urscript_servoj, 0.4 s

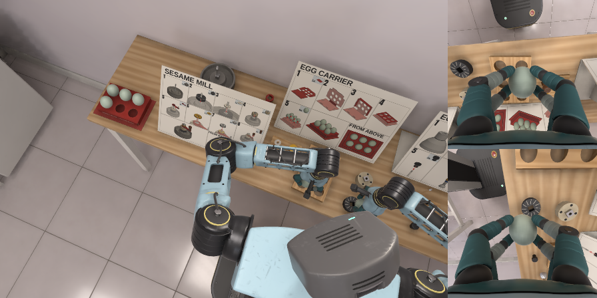R joints 43 65 -64 135 65 -90 75, 328 -206 140, 0 1 -100, 99 -16 0, 26, tips 19 -21 131, 19 22 131, -19 22 131, -19 -21 131. L joints 54 17 -75 109 57 -103 -16, 353 -6 140, 0 1 -100, 17 99 1, 22, tips 19 19 131, 19 -19 131, -19 -24 131, -19 24 131. Torso joints 824. Base. Camera 15 192 1235, 31 10 -95, 31 -95 0
servoj([0.7563, 1.1259, -1.1183, 2.3541, 1.1286, -1.5785, 1.3031]) # right
rq_move(195) # right
set_thumb([0.019, -0.021, 0.131]) # right
set_index([0.019, 0.022, 0.131]) # right
set_middle([-0.019, 0.022, 0.131]) # right
set_ring([-0.019, -0.021, 0.131]) # right
servoj([0.9424, 0.2948, -1.3172, 1.8982, 1.0024, -1.7935, -0.2779]) # left
rq_move(205) # left
set_thumb([0.019, 0.019, 0.131]) # left
set_index([0.019, -0.019, 0.131]) # left
set_middle([-0.019, -0.024, 0.131]) # left
set_ring([-0.019, 0.024, 0.131]) # left
set_torso([0.824])
set_base([0.000, 0.000, 0.0000])

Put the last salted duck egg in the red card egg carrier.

servoj([0.7599, 1.1147, -1.1201, 2.3523, 1.1266, -1.5876, 1.3096]) # right
rq_move(229) # right
set_thumb([0.018, -0.015, 0.129]) # right
set_index([0.018, 0.013, 0.129]) # right
set_middle([-0.020, 0.012, 0.128]) # right
set_ring([-0.020, -0.012, 0.128]) # right
servoj([0.9410, 0.3037, -1.3144, 1.9039, 1.0045, -1.7910, -0.2819]) # left
rq_move(238) # left
set_thumb([0.019, 0.014, 0.129]) # left
set_index([0.019, -0.010, 0.128]) # left
set_middle([-0.019, -0.015, 0.129]) # left
set_ring([-0.019, 0.014, 0.128]) # left
set_base([0.003, 0.028, -0.0001])
